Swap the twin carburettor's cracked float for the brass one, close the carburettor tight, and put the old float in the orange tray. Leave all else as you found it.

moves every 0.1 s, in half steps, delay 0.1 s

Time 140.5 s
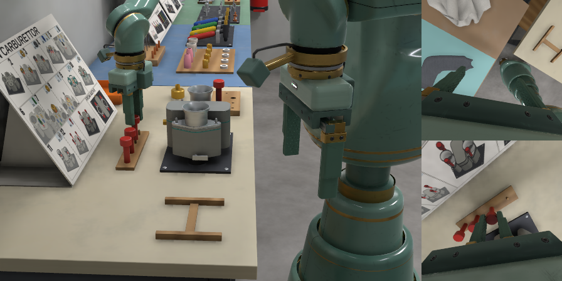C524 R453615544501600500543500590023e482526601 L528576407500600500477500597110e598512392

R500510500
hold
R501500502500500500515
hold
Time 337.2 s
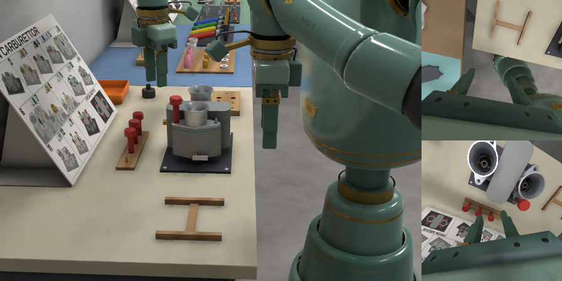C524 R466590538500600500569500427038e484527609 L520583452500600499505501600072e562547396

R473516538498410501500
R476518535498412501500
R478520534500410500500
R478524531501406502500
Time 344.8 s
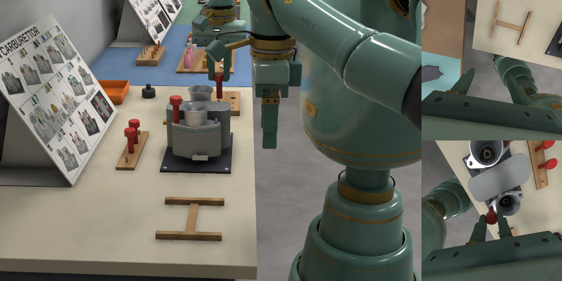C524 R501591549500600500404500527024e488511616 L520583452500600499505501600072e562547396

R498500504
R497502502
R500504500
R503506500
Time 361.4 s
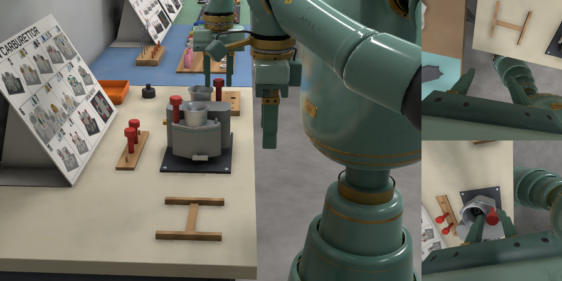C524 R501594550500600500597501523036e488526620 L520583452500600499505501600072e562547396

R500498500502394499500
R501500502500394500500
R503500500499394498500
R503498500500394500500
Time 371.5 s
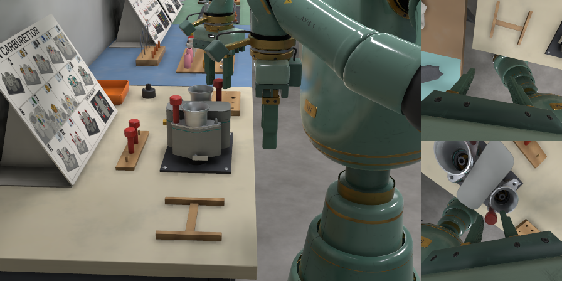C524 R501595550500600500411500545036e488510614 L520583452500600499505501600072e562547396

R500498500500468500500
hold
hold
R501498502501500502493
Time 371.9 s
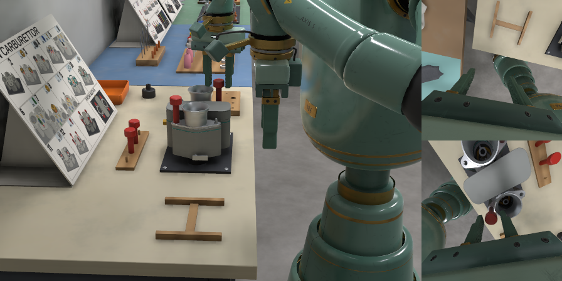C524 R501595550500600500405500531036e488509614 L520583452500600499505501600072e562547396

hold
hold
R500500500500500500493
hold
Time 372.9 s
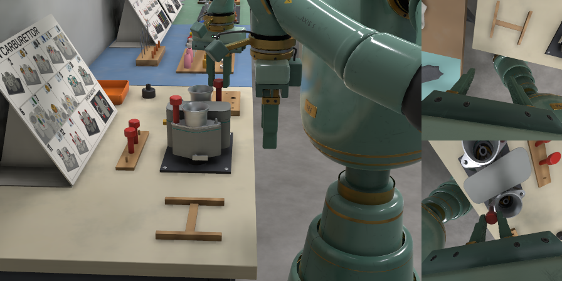C524 R501594550500600501405500531024e488509614 L520583452500600499505501600072e562547396

R497500500500550500500
R497500500500576500500
R497500500500596500500
R497500500500606500500
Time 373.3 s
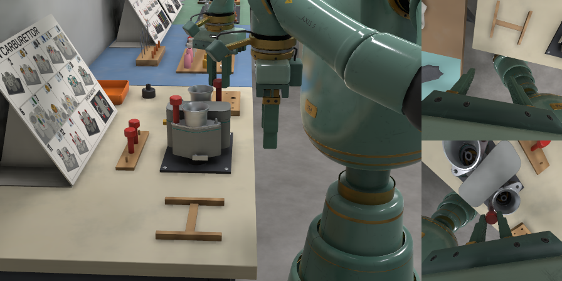C524 R501595550500600501427500568024e488512615 L520583452500600499505501600072e562547396

R496500501500608500500
R496500501500610500500
R496500501500610500500
R494500502500610500500e502520509
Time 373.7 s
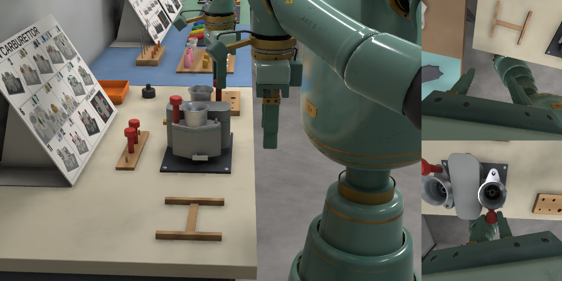C524 R502595550501600500499500600024e488518617 L520583452500600499505501600072e562547396

R495500504501610502500
R495500504501608502500
R495500504501608502500 L500500503
R496500505501610502500
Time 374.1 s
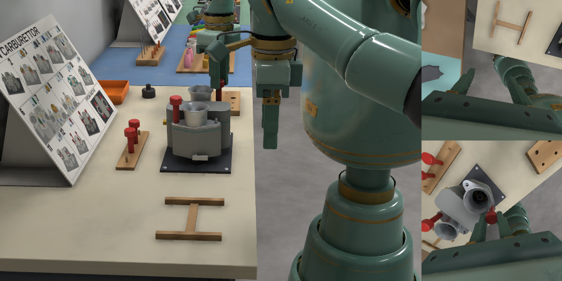C524 R502595549501600500578500563024e488523619 L520583452500600499505501600072e562547396

R496500505501610502500
R496500505501610502500
R496500505500610500500
R499500506500610500500
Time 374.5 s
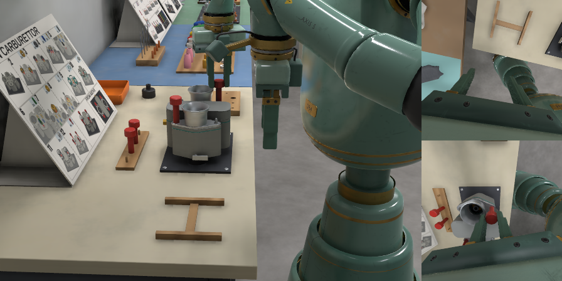C524 R501595549500600499599500486024e488529620 L520583452500600499505500600072e562547396

R499500506500610500500
R499500506500608500500
R499500506502608499500
R501500504502610499500
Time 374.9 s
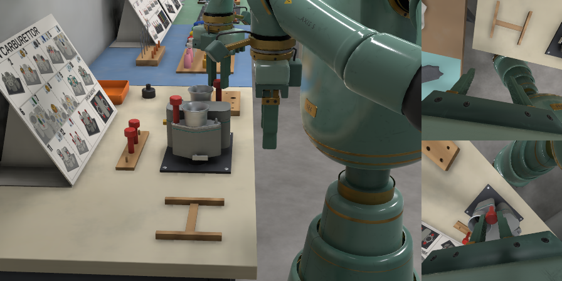C524 R501595549500600499558500418024e489536621 L520583452500600499505501600072e562547396

R501500504502610499500
R501500504500608500500
R502500503500608500500
R501500502500610500500
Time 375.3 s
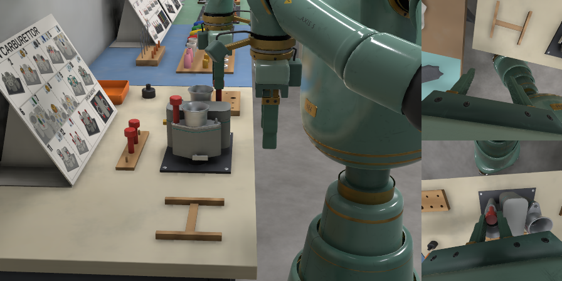C524 R501595549499600500490500400024e490542621 L520583452500600499506501600072e562547396

R501500502500610500500
R501500502500608500500
R501500502499606498500
R501500502499598498500
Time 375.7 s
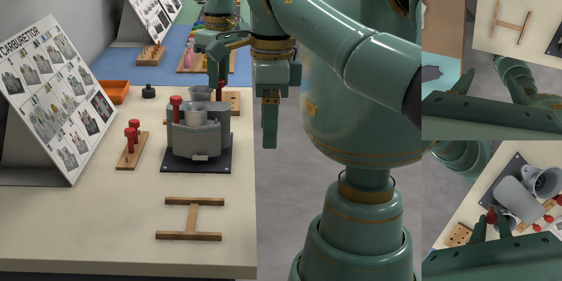C524 R501595550499600501420500439024e492549621 L520583452500600499506501600072e562547396

R500500500500588500500
R500500500500578500500
R499502498500568500500
R499502498500558500500
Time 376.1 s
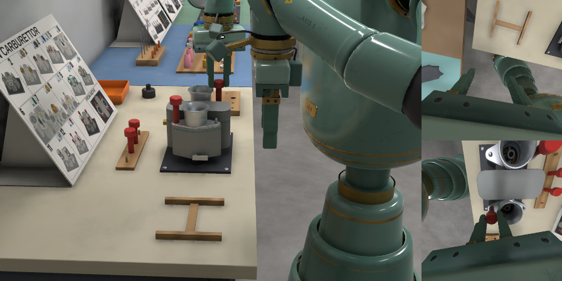C524 R501595550500600501400500499024e493555620 L520583452500600499505501600072e562547396

R499502498500550500500
R499502498498544501500
R498500501498538501500
R498500501500530500500
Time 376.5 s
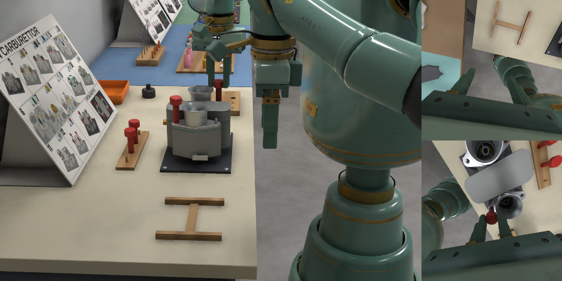C524 R501595550500600500406500534024e495558619 L520583452500600499505501600072e562547396

R497502500500524500500
hold
hold
R497502500500502500515
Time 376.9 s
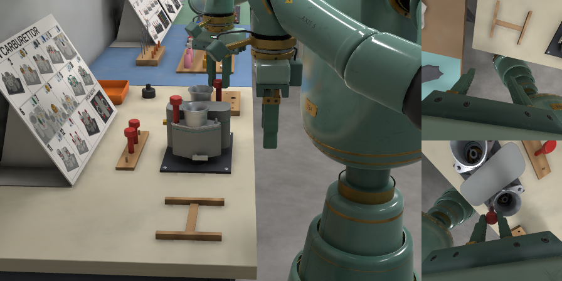C524 R501595550500600500411500546023e495559619 L520583452500600499505501600072e562547396

hold
hold
hold
hold
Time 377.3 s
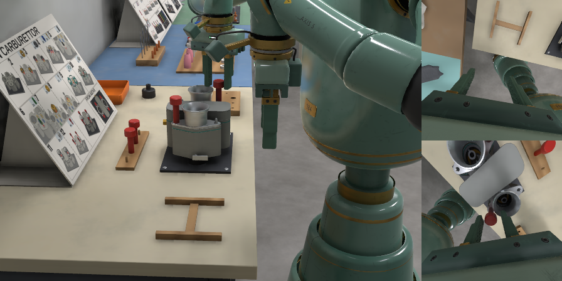C524 R501595550500600500412500547038e495559619 L520583452500600499506501600072e562547396

hold
hold
R500488500500480500500
R501476502500458500500
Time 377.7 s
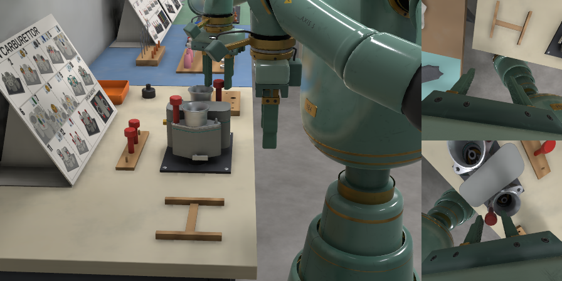C524 R501594550500600500409500542038e494558619 L520583452500600499505501600072e562547396

R501470502500436500500
R501470502500418500500
R494476499500408500500
R486484495500408500500
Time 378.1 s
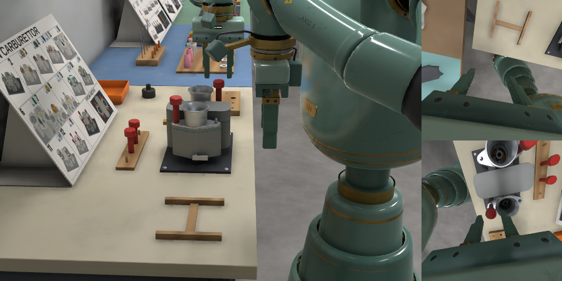C524 R500588550500600500401500485038e491549620 L520583452500600499505501600072e562547396

R477490492500408500500
R469490488500408500500
R464492485500408500500
R460496483500408500500
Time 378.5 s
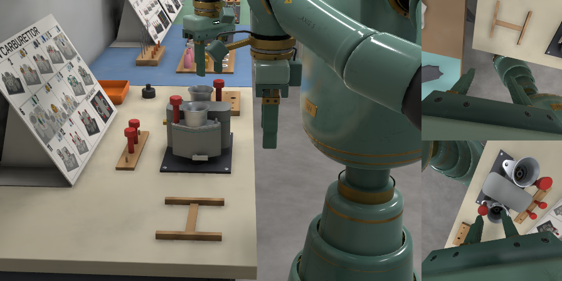C524 R494586547500600500434500425038e489541618 L520583452500600499505501600072e562547396

R461498484500408500500
R463498488500408500500
R463500488498408501500
R462502486498408501500
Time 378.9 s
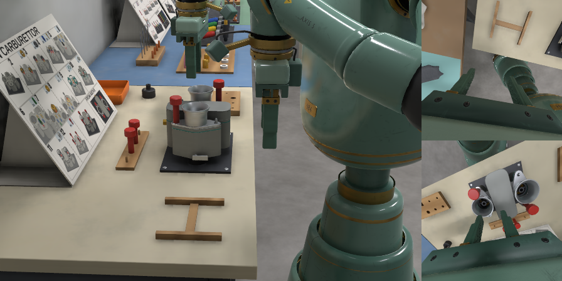C524 R485586544500600500498500400038e487534616 L520583452500600499506501600072e562547396

R460504483500406500500
R457504482500406500500
R457506482498406501500
R458508484498408501500
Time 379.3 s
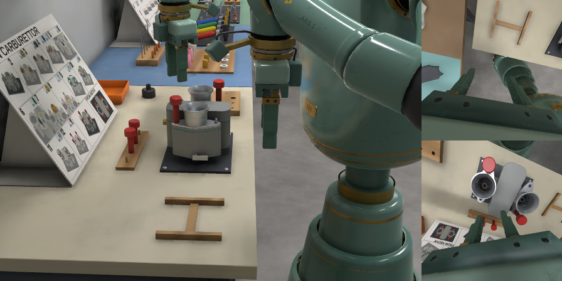C524 R476588540500600500564500423038e485529612 L520583452500600499505501600072e562547396

R460510483500408500500
R460510480500408500500
R460512480498408501500
R461512484498410501500
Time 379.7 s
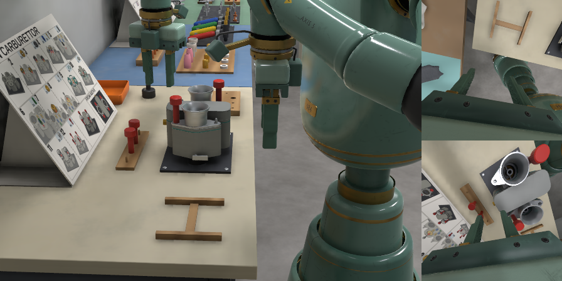C524 R467590536500600500598500482038e483526606 L520583452500600499505501600072e562547396

R460516487498410501500
R460522487498406501500
R461536484500404500500
R461548482500404500500
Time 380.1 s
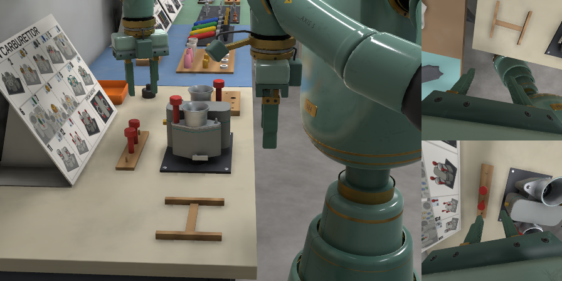C524 R458596533501600500587499550038e482526600 L520583452500600499505501600072e562547396

R465556486498412501500
R474560492498426501500
R488562497498450501500
R496558501500472503500
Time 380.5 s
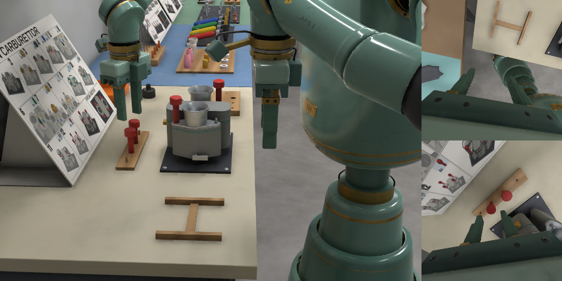C524 R452609531501600500548500587038e481531593 L520583452500600499506501600072e562547396

R500546500501488502500
R503534500500496500500
R503518500
hold
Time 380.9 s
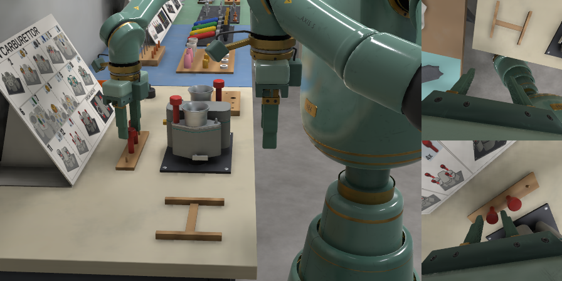C524 R452617531501600500543500590038e481536592 L520583452500600499505501600072e562547396

hold
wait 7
R501500502500500500495
hold
hold
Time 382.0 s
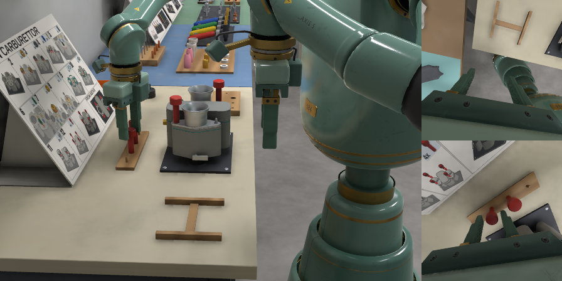C524 R452617531500600500543500590033e481536592 L520583452500600499505501600072e562547396

hold
R501498502500500500493
hold
R500498500500500500493
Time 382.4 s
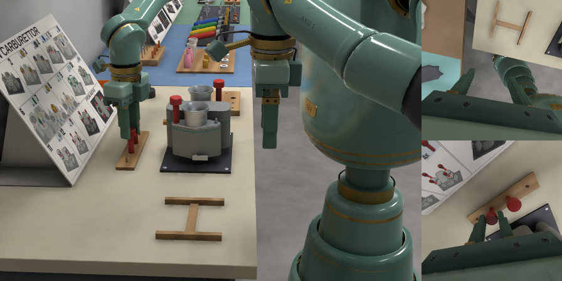C524 R452617531501600500543500590026e481536593 L520583452500600499505501600072e562547396

R500500500
hold
hold
R500500500500500500493
R500500500500500500504
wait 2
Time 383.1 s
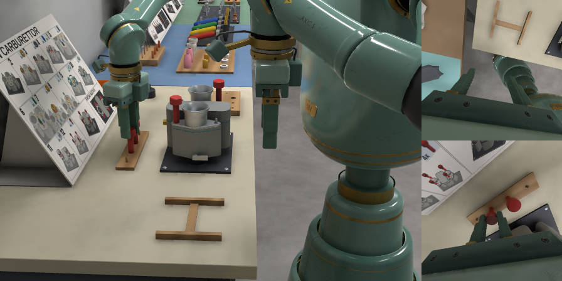C524 R452617531501600500543500590024e481536592 L520583452500600499505501600072e562547396

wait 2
R500490500
R500480500498498501500
R500470500498494501500
R502462499500492500500
R504456499502488499500
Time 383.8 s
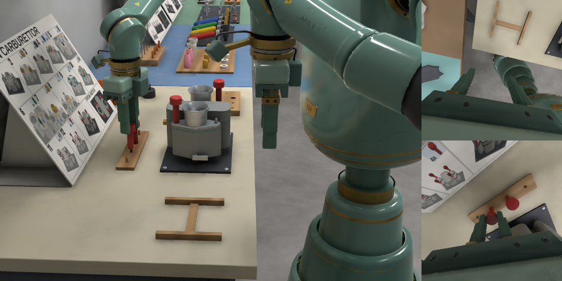C524 R452611531500600500540500592024e481532593 L520583452500600499505501600072e562547396

R504450499500482500500
R508450504500474500500
R513452508500470500500
R519456508500466500500
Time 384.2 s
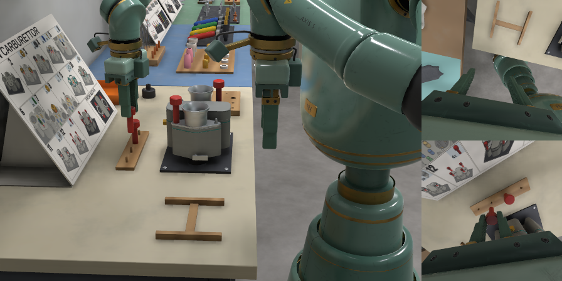C524 R453602532500600500525500597024e481525596 L520583452500600499505501600072e562547396

R522460506502464499500
R524464505502464499500
R526466505500466500500
R531466504500468500500
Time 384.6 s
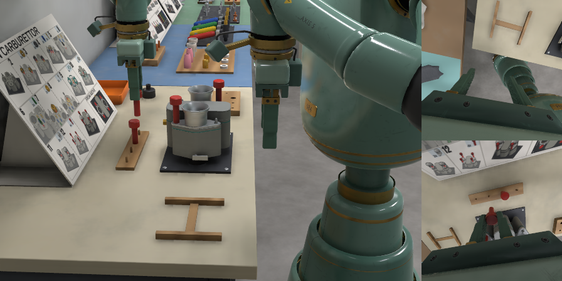C524 R459592533500600500496500600024e482519599 L520584452500600499505501600072e562547396

R537466502500468500500
R541470504502470499500
R544474505502470499500
R544480505499468498500
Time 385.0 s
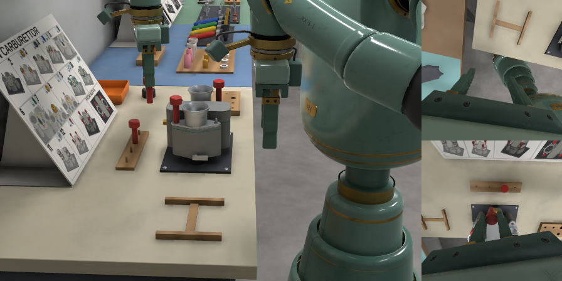C524 R467586534500600500472500596024e483513602 L520583452500600499505501600072e562547396

R542484503499468498500
R541488502502468499500
R540492500502468499500
R541494494500468500500e500500500
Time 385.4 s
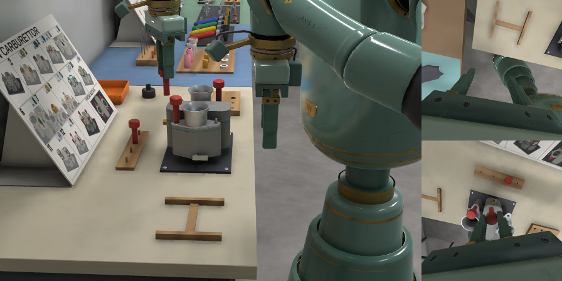C524 R475584534500600500452500588024e484511604 L520583452500600499505501600072e562547396

R542494489500470500500
R544496485500470500500
R543494480500468500500
R542496479500468500500
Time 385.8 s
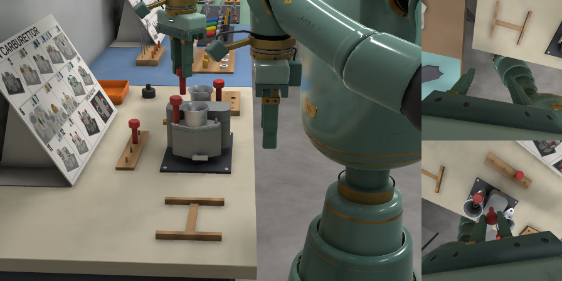C524 R484583531500600500433500574024e484510601 L520583452500600499506501600072e562547396

R539498478499468498500
R536498478500468497500
R535498476500468500500
R533498478500468500500
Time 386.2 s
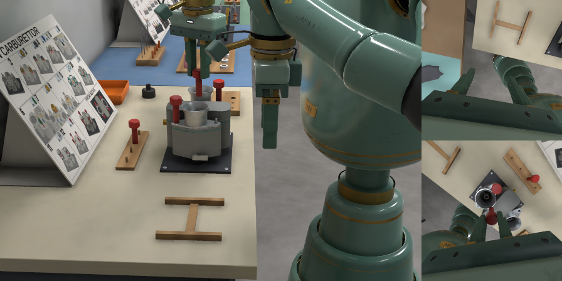C524 R493582526500600500415500553024e483509595 L520583452500600499505501600072e562547396

R530502480500468500500
R524510479500468500500
R521518482500470500500
R513526488499476498500
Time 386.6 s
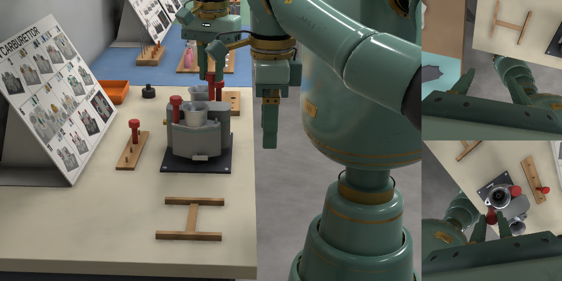C524 R498584522500600501406500534024e483509589 L520583452500600499505501600072e562547396

R506528495499480498500
R503526500500486500500
R503524500498492501500
R500514500498496501500
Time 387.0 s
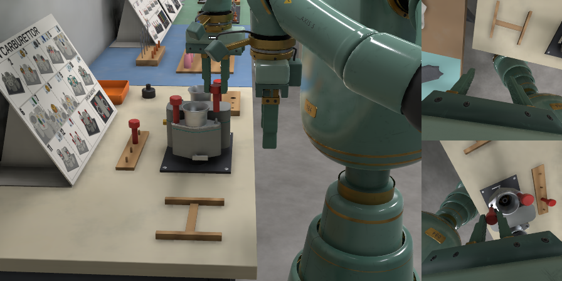C524 R499590521500600500402500521024e482512587 L520583452500600499506501600072e562547396

hold
hold
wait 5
R503500500
hold
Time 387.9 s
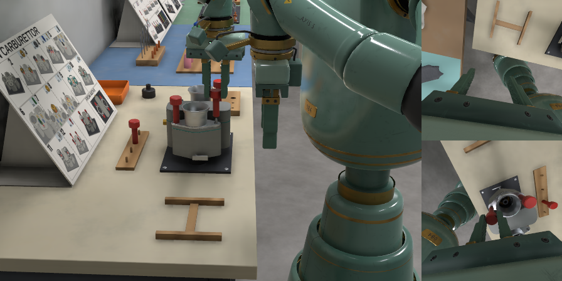C524 R499591521500600500402500520024e482513587 L520583452500600499505501600072e562547396

hold
R500502500
R500504500
R500504500
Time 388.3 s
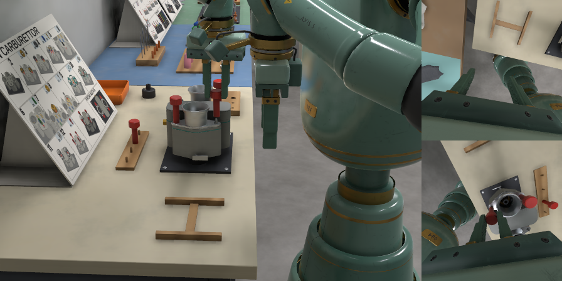C524 R499591521500600500402500520024e482513587 L520583452500600499505501600072e562547396

R500506500
R500506500
R500506500
R503508500
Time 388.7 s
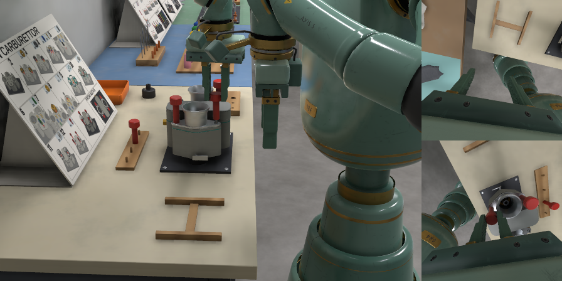C524 R499593520500600500402500520024e482514586 L520583452500600499505501600072e562547396

R503508500
R503506500
hold
hold
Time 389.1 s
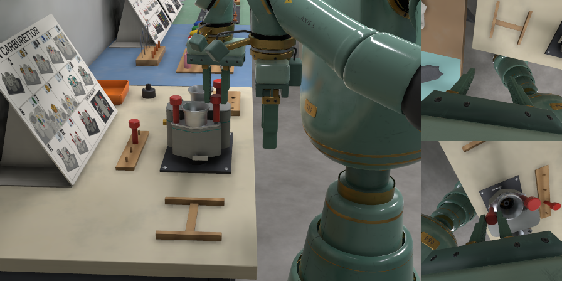C524 R499594521500600500402500520024e482514586 L520583452500600499505501600072e562547396

R502502499500514500500
R502502499500532500500
R502502499499550498500
R502502499499566498500
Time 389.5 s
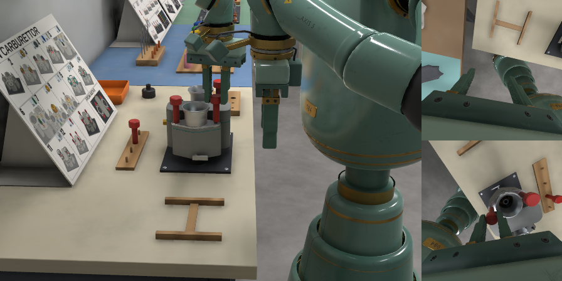C524 R499594521500600500409500541024e481515586 L520583452500600499506501600072e562547396

R502502499500586500500
R502502499499602498500
R502502499499608498500e496534508
R502502499500608500500
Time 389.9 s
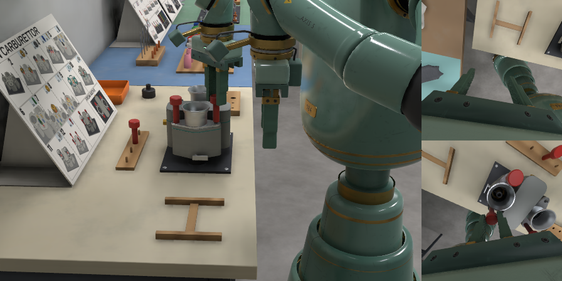C524 R500594521500600501458499591024e481520587 L520583452500600499506501600072e562547396

R502502499499608498500
R502502499499608498500
R500502500500608500500
R500502500500608500500e500538507
